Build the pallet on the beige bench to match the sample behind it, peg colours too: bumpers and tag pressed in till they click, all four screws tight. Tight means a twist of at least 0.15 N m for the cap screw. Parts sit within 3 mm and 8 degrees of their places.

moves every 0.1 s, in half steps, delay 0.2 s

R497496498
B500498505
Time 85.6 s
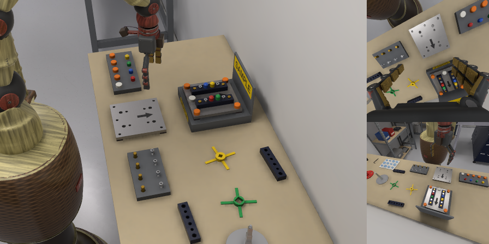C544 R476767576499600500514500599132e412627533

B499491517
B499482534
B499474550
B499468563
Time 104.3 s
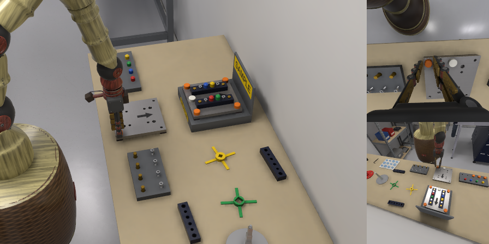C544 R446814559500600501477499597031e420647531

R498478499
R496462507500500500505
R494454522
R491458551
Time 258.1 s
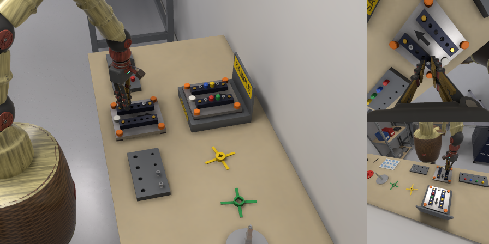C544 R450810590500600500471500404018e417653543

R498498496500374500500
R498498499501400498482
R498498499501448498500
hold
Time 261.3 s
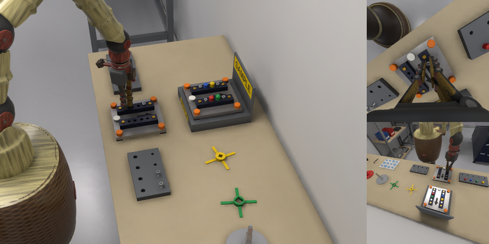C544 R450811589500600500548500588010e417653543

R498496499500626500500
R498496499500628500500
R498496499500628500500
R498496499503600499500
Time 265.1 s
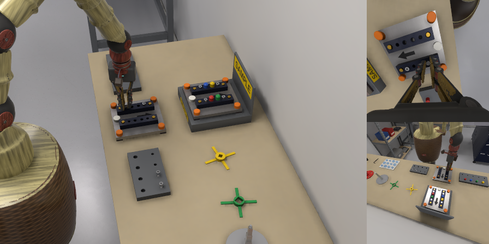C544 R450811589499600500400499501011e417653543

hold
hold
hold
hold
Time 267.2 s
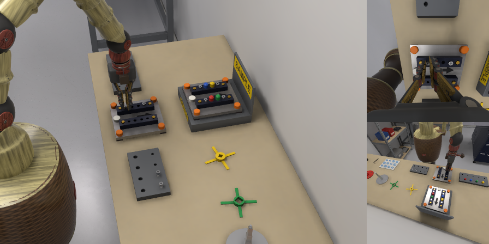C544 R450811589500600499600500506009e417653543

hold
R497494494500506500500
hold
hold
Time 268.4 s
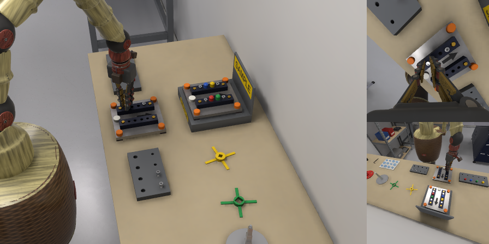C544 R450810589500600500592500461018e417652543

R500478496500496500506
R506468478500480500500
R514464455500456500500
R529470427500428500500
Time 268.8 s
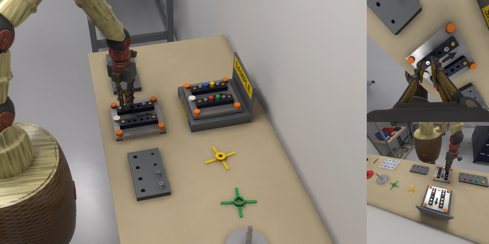C544 R450808589500600500593500464018e416650540

R540482407498410499500
R543492398498400499500
R541496397498396499500
R542498395498396499500
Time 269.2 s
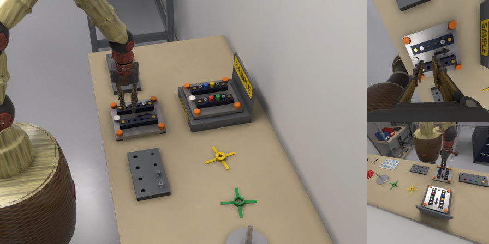C544 R457803574500600500599500515024e419645530

R542498395497396498500
R542496395497398498500
R541496397498398499500
R541498397498398499500
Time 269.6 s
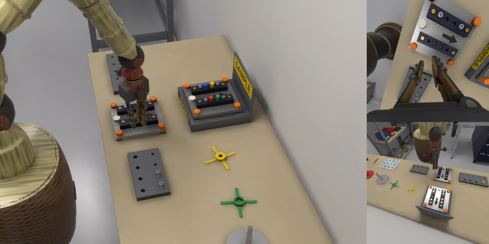C544 R465803553500600501563500578024e423643519

R543498398499398497500
R542500400497400498500
R540502399497400498500
R538506402497402498500
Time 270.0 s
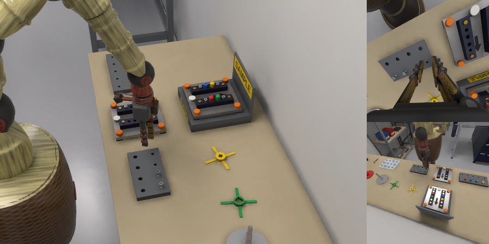C544 R474803533500600502497498600024e428643508

R532514417497416498500
R523522440497434498500
R513522466498456499500
R506518485498474499500e527514502
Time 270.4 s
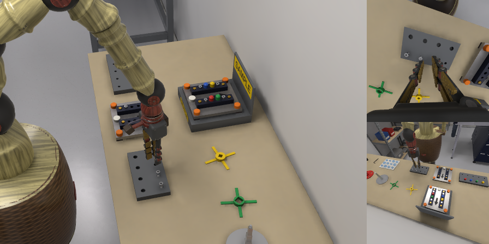C544 R481806515500600501438499578024e434645500

R500508496
hold
hold
hold
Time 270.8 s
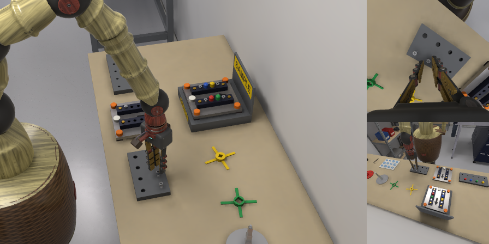C544 R483809512500600500426499567024e437646500

R497510498
R497522498
R497524498
R501512498500500500476
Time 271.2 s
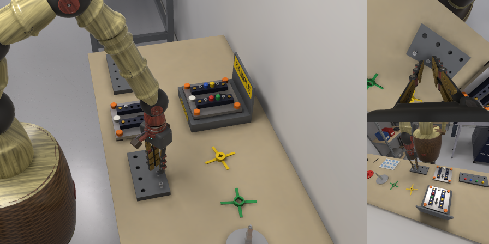C544 R482811512500600500426500567024e438648501

R499504497
hold
R497498498
hold
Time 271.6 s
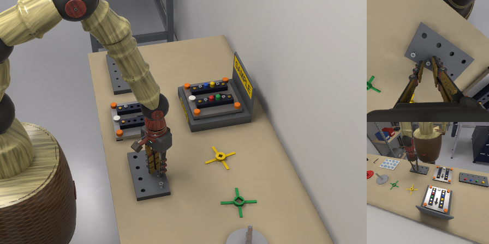C544 R483814512499600500426500567024e439649501

hold
hold
hold
R499494497
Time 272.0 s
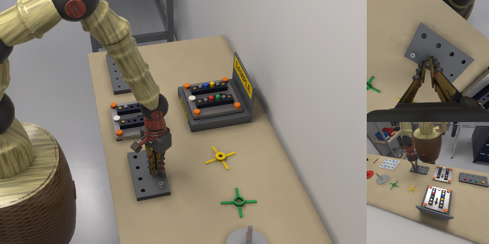C544 R482814512500600500426500567010e439649501

R499480497
R498462499501496498500
R498448503501478498500
R496442511500456500500
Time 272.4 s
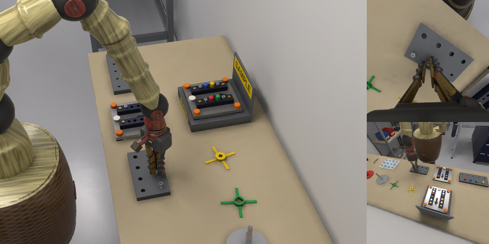C544 R483812512500600500426500567010e437647500

R492442537499428502500
R487448562499406502500
R485464582500394500500
R480480590500392500500
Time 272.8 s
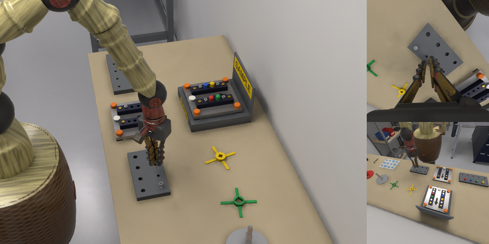C544 R481801517500600500406500535010e429640502

R481492593500392500500
R481496593502392501500
R481498593502392501500
R481496593502392501500
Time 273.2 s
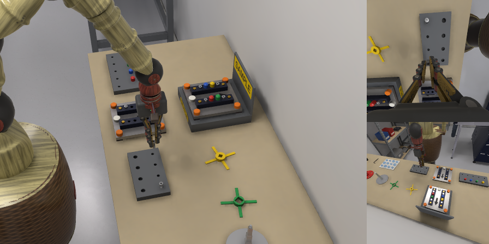C544 R478797536500600499408500460010e426640512

R481496593502392501500
R479498592502394501500
R482502591502394501500
R481508588502396501500
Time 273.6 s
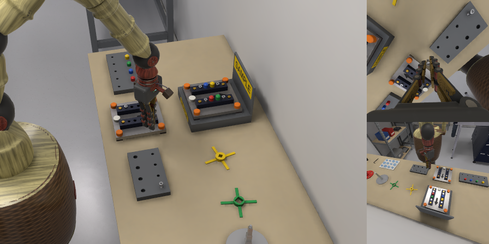C544 R475797555500600499462499408010e425643522

R485516574502408501500
R488522553503428499500
R493522528503450499500
R497516510503470499500
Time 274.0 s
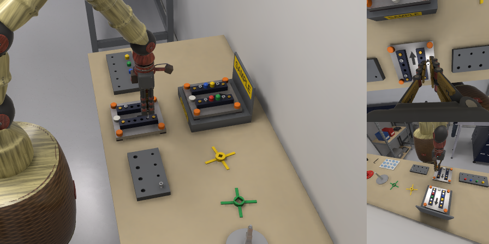C544 R471800572500600498530499404010e425647531

R500506500502486501500
R499500497
hold
hold
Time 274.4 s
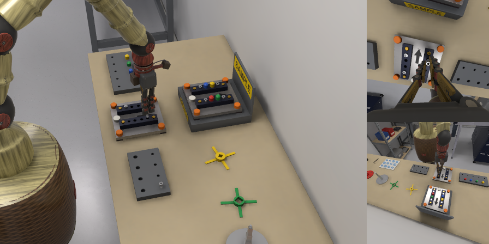C544 R471803575500600500547500412010e426649532

hold
R498502499e500514500
R497506498
R498510496
R499506497
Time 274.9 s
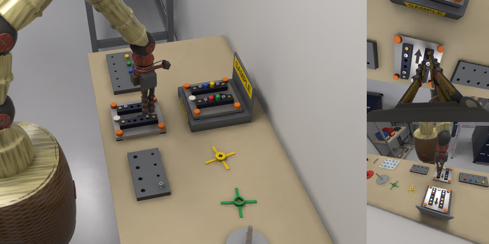C544 R471804575500600500547500412010e425651532

R499510497
R498512499
R498512499
R497512498
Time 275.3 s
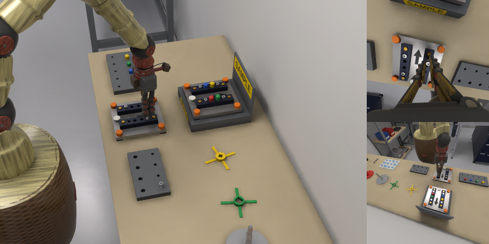C544 R471807575500600499547500412010e426652533

R498512499
R499510497
R499506497
hold
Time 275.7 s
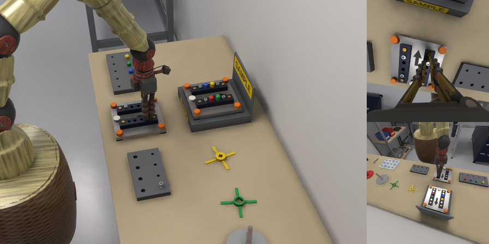C544 R471810575500600499547500412010e428654534

hold
R498500496501548498500
R499498497503598499500
R499498497502624501500
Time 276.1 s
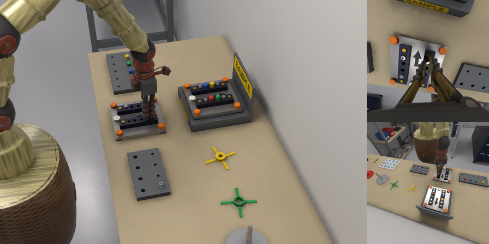C544 R471810575500600499545500411010e428654534

R499498497502626501500
R499498497500626500500
R499498497500626500500
R498498496502626501500
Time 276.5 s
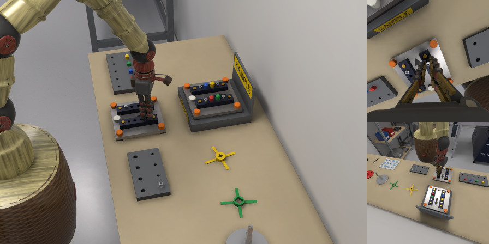C544 R471810575500600500462500407010e428654534

R498498496502626501500
R498498496502626501500
R498498496502626501500
R498498496502626501500
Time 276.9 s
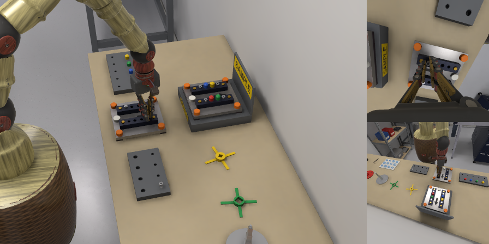C544 R471810575500600500404500471010e428654534

R497498498502626501500
R497498498502626501500
R497498498502626501500
R497498498502626501500
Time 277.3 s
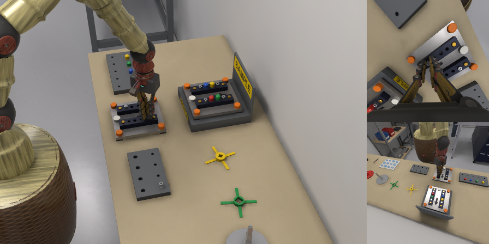C544 R471810575501600500418501557010e427654534

R497498498502626501500
R498498499502624501500
R498498499502624501500
R498498499502626501500
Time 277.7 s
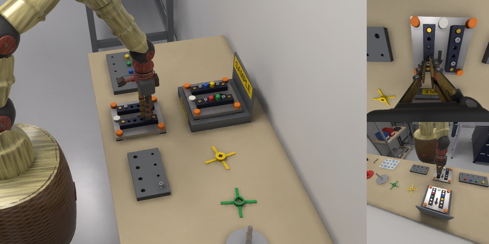C544 R471810575501600499493501600010e427654534

R498498499503626499500
R498498499503626499500
R498498499503626499500
R498498499502626501500
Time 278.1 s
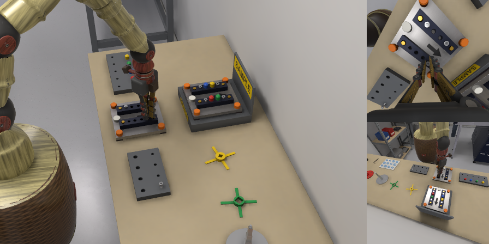C544 R471810575500600499573500569010e427654534

R498496499502626501500
R498496499503626499500
R498496499501616498500
R498496499500576500500
